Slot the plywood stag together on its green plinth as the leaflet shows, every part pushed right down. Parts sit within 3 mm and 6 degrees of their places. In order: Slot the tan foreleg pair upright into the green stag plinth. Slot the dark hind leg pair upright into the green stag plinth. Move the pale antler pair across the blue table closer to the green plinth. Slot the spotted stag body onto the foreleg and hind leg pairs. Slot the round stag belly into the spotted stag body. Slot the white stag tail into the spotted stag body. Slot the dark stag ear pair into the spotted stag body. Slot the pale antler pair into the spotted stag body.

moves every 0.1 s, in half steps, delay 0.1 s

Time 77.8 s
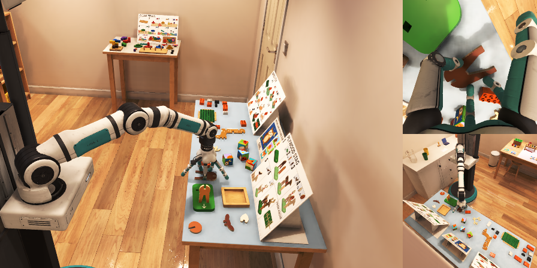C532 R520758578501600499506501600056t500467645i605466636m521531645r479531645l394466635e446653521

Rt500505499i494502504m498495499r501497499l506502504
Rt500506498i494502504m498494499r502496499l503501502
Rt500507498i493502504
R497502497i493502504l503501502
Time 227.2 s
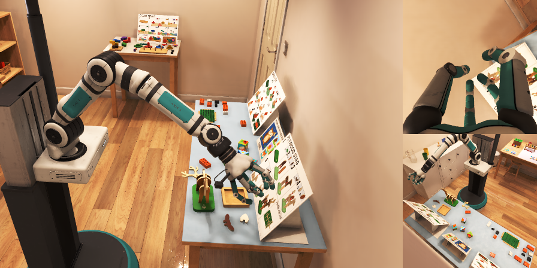C532 R563685462570561464534516593026t500486647i548484646m514520647r485520647l452484646e429602513

B520482500
B514487500
B507493500
hold
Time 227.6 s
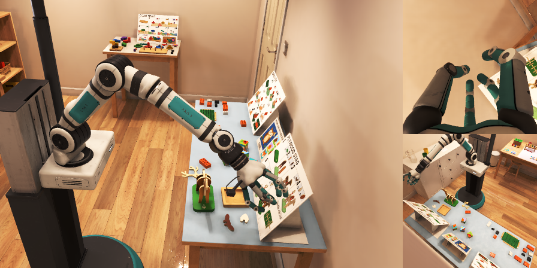C532 R571685454571561464534516593026t500486647i548484646m514520647r485520647l452484646e438602505

hold
hold
hold
hold
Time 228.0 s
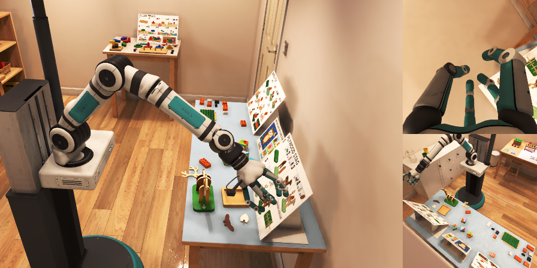C532 R571684454571561464534517593026t500486647i548484646m514520647r485520647l452484646e438602504

hold
hold
R503520506503506509500
R508546511504510518500
R511572526507512527500
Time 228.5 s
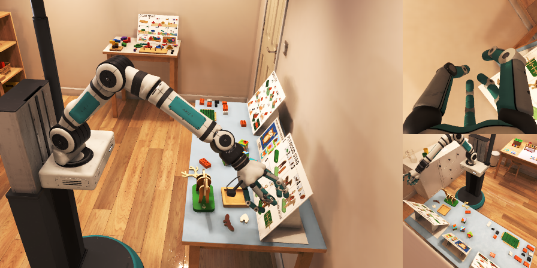C532 R571686455568563463535517592026t500486647i548484646m514520647r485520647l452484646e440603504

R506586541511512534500
R499592559515510538500
R494590572518506539500
R491586583521500539500
